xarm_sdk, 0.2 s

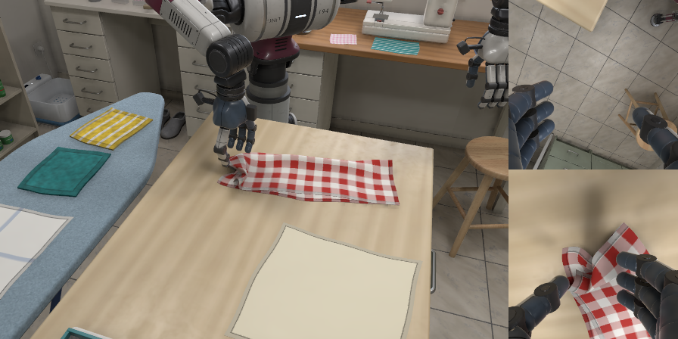R 555 -376 67, 0 0 -100, -62 79 0, 49, tips 0 -35 144, 23 32 146, 0 32 146, -23 32 146. L 706 215 153, 0 0 -100, -93 36 0, 83, tips 0 51 145, 23 -50 147, 0 -50 146, -23 -50 146. Camera 1321 -705 660, -71 35 -61, 45 89 0
right.set_servo_cartesian([554.9, -375.7, 66.8, -179.9, -0.2, -141.8])
right.set_gripper_position(332)
right.move_thumb(0.0, -34.8, 144.3)
right.move_index(23.0, 32.3, 145.9)
right.move_middle(0.0, 32.2, 146.0)
right.move_ring(-23.0, 32.3, 145.8)
left.set_servo_cartesian([705.8, 215.2, 153.4, -179.8, 0.0, -111.1])
left.set_gripper_position(560)
left.move_thumb(0.0, 51.2, 144.6)
left.move_index(23.0, -49.6, 146.7)
left.move_middle(0.0, -49.6, 146.5)
left.move_ring(-23.0, -49.6, 146.4)

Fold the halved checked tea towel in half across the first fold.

right.set_servo_cartesian([542.7, -380.7, 56.4, -180.3, -0.3, -123.9])
right.set_gripper_position(384)
right.move_thumb(0.0, -38.4, 145.2)
right.move_index(23.0, 36.2, 146.4)
right.move_middle(0.0, 36.2, 146.5)
right.move_ring(-23.0, 36.3, 146.4)
left.set_servo_cartesian([705.8, 215.2, 153.2, -179.8, 0.1, -111.1])
left.set_gripper_position(558)
left.move_thumb(0.0, 50.8, 144.6)
left.move_middle(0.0, -49.7, 146.5)
